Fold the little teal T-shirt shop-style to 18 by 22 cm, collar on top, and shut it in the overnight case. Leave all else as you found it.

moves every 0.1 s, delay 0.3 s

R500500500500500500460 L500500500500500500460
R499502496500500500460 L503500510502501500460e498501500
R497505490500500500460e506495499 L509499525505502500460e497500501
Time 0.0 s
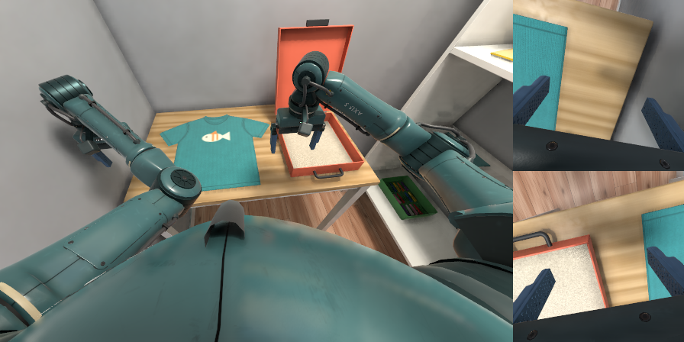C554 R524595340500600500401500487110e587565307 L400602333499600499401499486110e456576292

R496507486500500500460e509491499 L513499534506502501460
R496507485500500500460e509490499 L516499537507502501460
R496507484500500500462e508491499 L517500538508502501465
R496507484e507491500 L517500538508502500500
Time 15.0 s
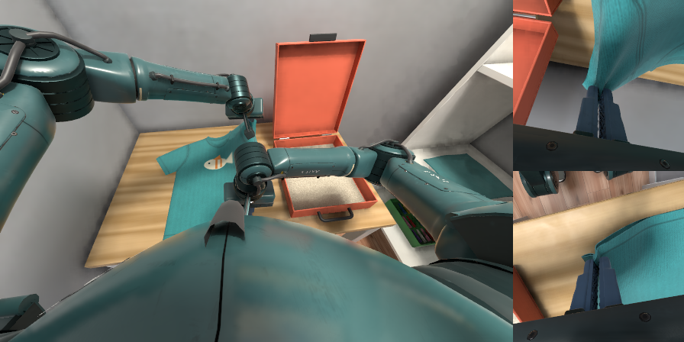C554 R492611297488599499402488487005e571573310 L492592381510578562401511502004e430524303

R511471501499500505500 L505468500502496496500e499484496
R513470501499500505500 L505467500501497495500e498485496
R514468502499500506500 L506465501501497495500
R513467502499500506500 L507465502501497496500
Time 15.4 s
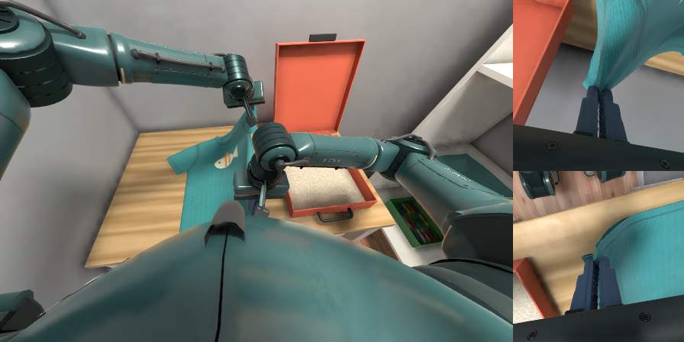C554 R495601297481598498403481487005e578569310 L493581381511576564401517497004e428517302

R512466501499499506500 L507465501500497496500
R511465500499499506500 L508465499500498496500
R511464500499500506500 L508464499501498495500e502485495
R511464500499500506500 L509464499501498495500
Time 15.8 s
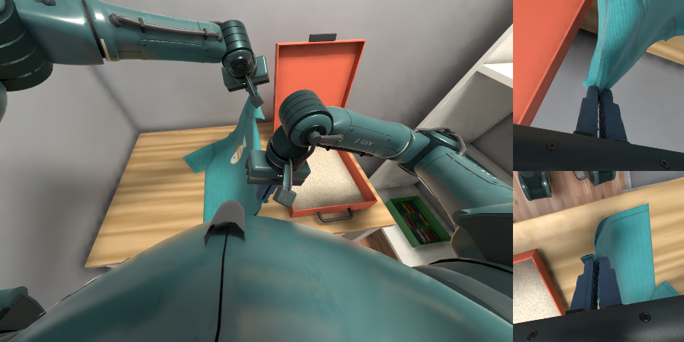C554 R501587298473596497405472487004e586563309 L495566381513575565403523493004e428512300

R511466500499500506500 L508465499500498496500
R510468500499500506500 L507467499500498497500
R508469500499500505500 L507467500500498496500
R508471500499500505500 L507468500500499496500
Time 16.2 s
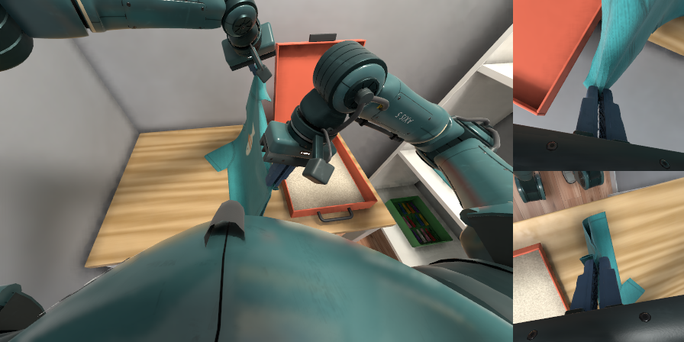C554 R506572298464593495408464487004e592557308 L499552381516573566405529491004e429506298

R507471500499500505500 L506470500501499497500e506488495
R507472500499500504500 L505472500501499497500
R507473500499500504500 L505472500500499497500
R507474500499500504500 L504473501500499497500
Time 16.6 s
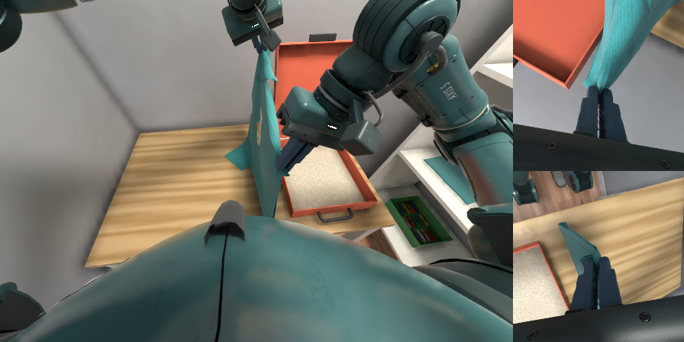C554 R509560298457590494411457488004e596552307 L501538380518572567407534489004e432502297

R507475501500500504500 L505474501500499497500
R507476501500500503500 L505475501500499498500
R506476501499500503500 L504477501500499498500
R505476501499500503500 L504477501500499498500
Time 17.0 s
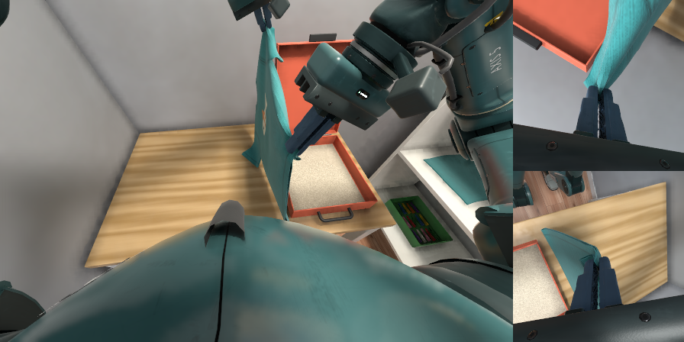C554 R512547298452587494414451488004e598547307 L504526381521571567409538487004e434499296

R504478500500500503500 L504478500500499498500
R504480500500500502500 L504479499501500498500e508491495
R503487500 L502487499
hold
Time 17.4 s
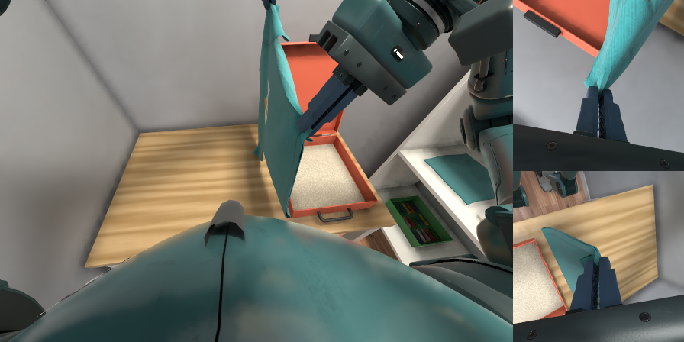C554 R515538298448585494416448489004e598543307 L505516381522571567410541486004e438497295

R500500500500500501500 L500500500
hold
hold
hold
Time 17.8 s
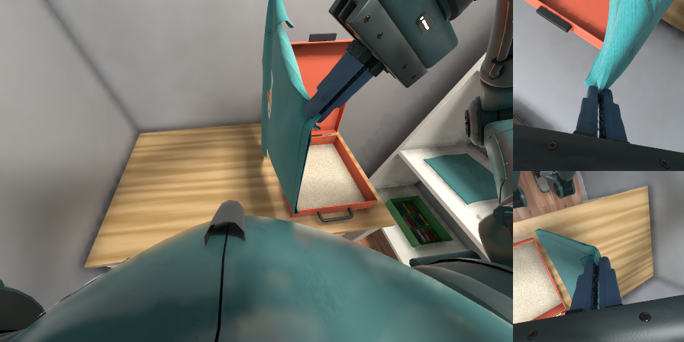C554 R515535298447585493416447489004e598541307 L506514381522570568410542487004e439495293

hold
hold
hold
hold
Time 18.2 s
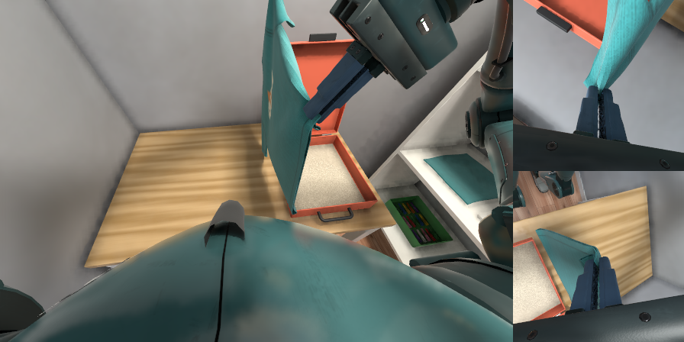C554 R515535298447585493416447489004e598542307 L506514380522570568410542487004e439495293

hold
hold
hold
hold
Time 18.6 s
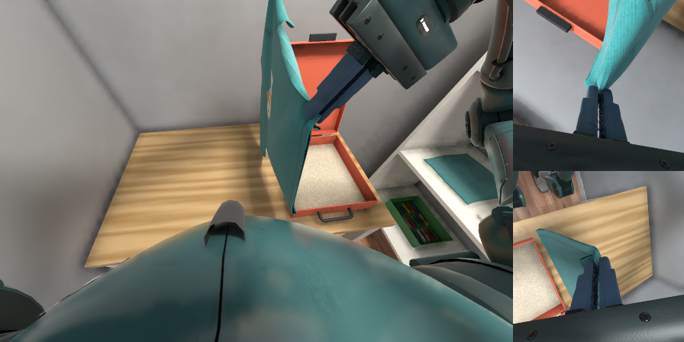C554 R515535298447585493416447489004e598542307 L506514380522570568410542487004e439495293

hold
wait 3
R497503500 L497502500
R494505500500500501500 L494505500
R491508499 L491508500499499501500
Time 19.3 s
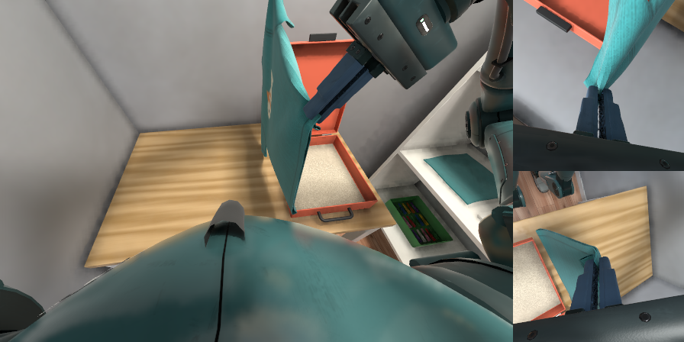C554 R515535298447585493416447489004e598542307 L506514380522570568410542487004e439495294

R490509499499500501500 L490510499
R489510499 L488510499500500502500
R488511498500500501500 L486511499499501503500
R485514498500500502500 L483513498498501504500
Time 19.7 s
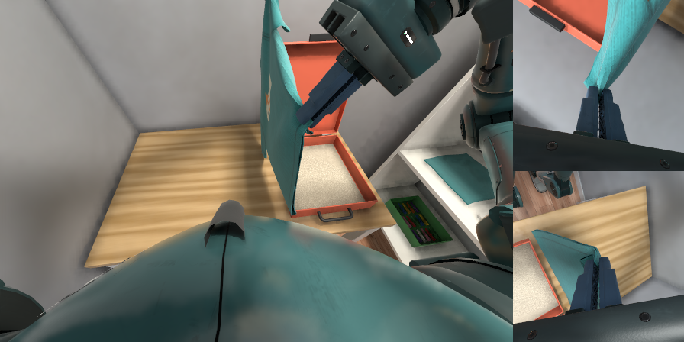C554 R511539298446584493417446489004e597543308 L502518380521571567410540486004e436496294

R483516498 L483515497498500505500
R481518498 L481517497498500506500
R479519497500500501500 L480518497498500506500
R478520497 L479519497497501506500
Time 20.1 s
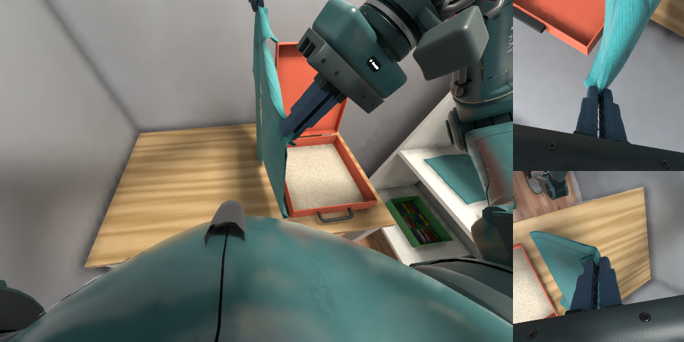C554 R506544297445583493418444489004e594547309 L496522379518573566408535486004e430497294

R479520497500500501500 L479520496497501506500e487501498
R479519497 L479520496497500507500
R479519497500500502500 L479520497498500507500
R479519497 L479521498497500507500
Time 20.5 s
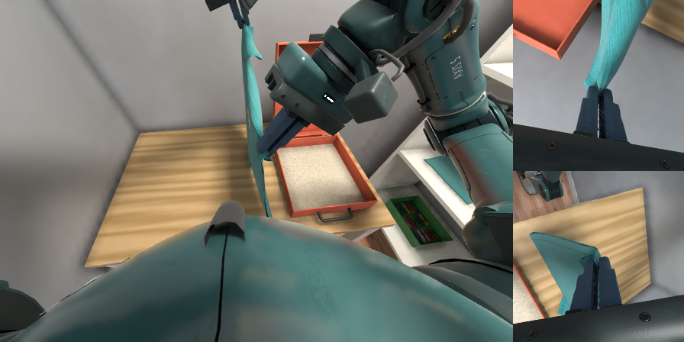C554 R497552296444582492418443489004e588551311 L488530378512577563405526486004e425498293

R479520497 L478521499497500507500
R478520497 L478521498497500507500
R478520497500500501500 L477521497498500507500
R478520497 L477521497498500508500
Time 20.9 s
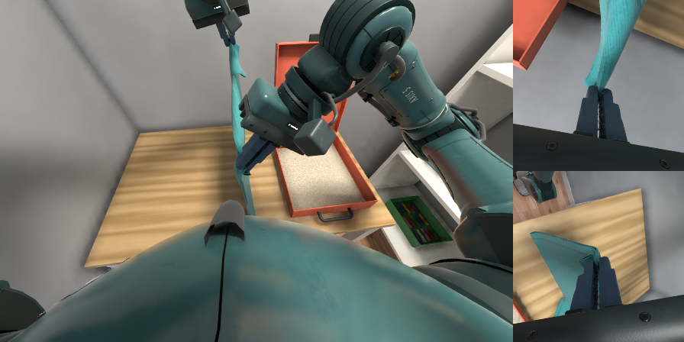C554 R488560295443582492419442489004e582556313 L479539377504580560402516485004e420500293

R478521497500500501500 L478521497497500509500e493501498
R478521497 L479522497497500508500
R478522497500500501500 L478522496497500508500
R478522497 L477522496497500508500
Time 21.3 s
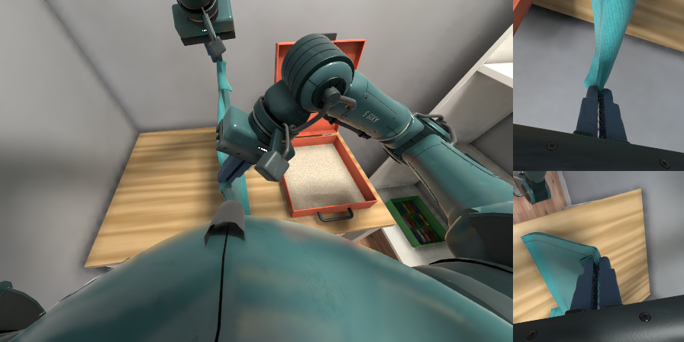C554 R479569294442581492420441489004e575561314 L469548376495582557401505485004e416502293

R478521497500500501500 L479521497497500508500
R479520497500500502500 L479520498497500508500
R479519498 L479519498497500508500
R480519498 L479518497497499508500e498502500
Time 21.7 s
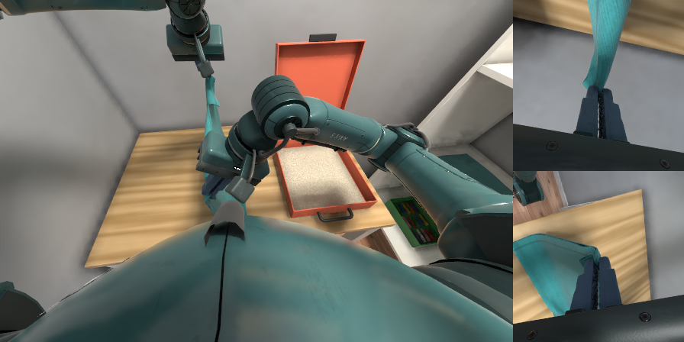C554 R468579292441580492420440489004e568567313 L459558374485583553401491485004e413504293

R480519498500500501500 L481519497497499508500e499502500
R481518497500500502500 L481518497498500507500e497503500
R483518497500501502500 L481518498497500507500e497505501
R483518497500500502500 L481517498497500507500e498505501
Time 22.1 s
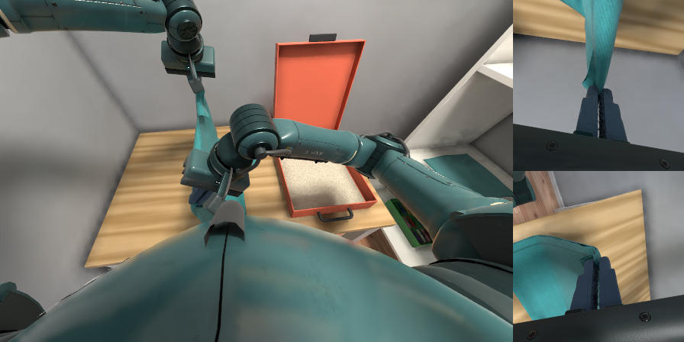C554 R461586291440580492421439489004e562572312 L452565373476583550403481485004e412505293

R482518497499500502500 L481518498497499507500e499505502
R482517497499500503500 L481518497498499507500
R483516497 L482516498498499507500
R490509498 L489510498
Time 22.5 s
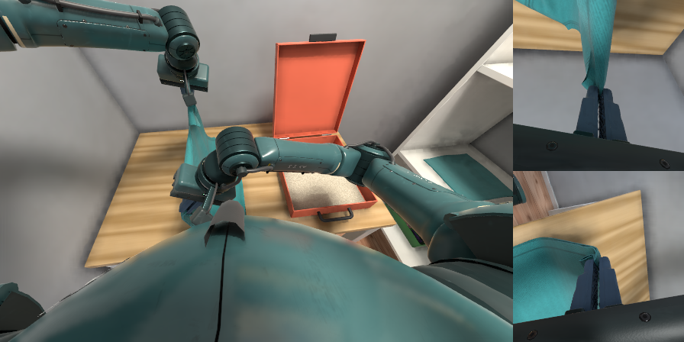C554 R453594290438578492423437490004e558576310 L444573372468582547405471486004e411507293

hold
R500500500 L500500500
hold
hold
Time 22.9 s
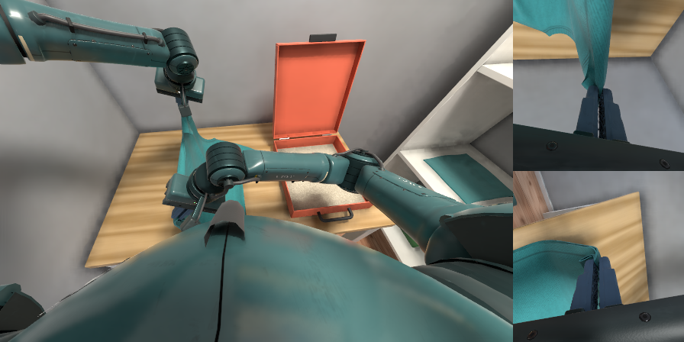C554 R449598289436577491424436490004e555579308 L439577371462581545407465486004e410509294

hold
hold
hold
hold
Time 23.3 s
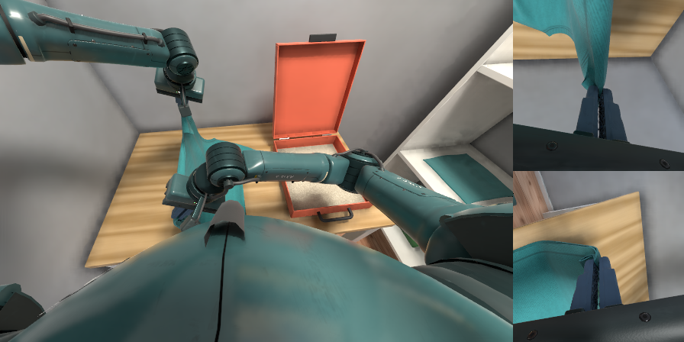C554 R449598289436577491424436490004e555579308 L439577372462581545407465485004e410509294

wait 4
R492507499500500501500 L492507499499500504500
R484515498500500502500 L485515497499500507500
R481518496500500503500 L482520497499500508500
R483517497 L483518497499500507500
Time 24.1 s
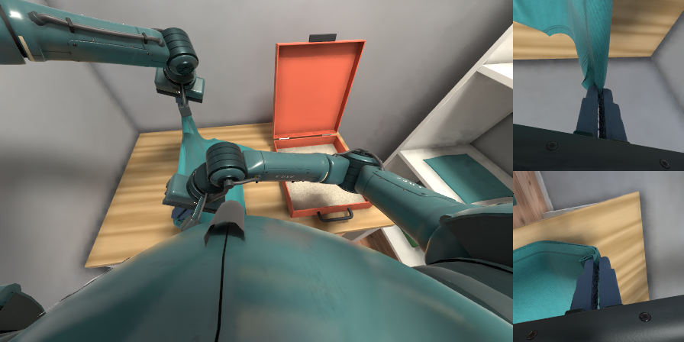C554 R448599289436576491424435490004e554579308 L438578371461581545408463486004e410510294

R484516497500500502500 L485517497499501507500e494514502
R485516498499500502500 L485516497499501506500
R486517497 L486517497499500506500
R488516498500500501500 L487515498499500505500e496514502
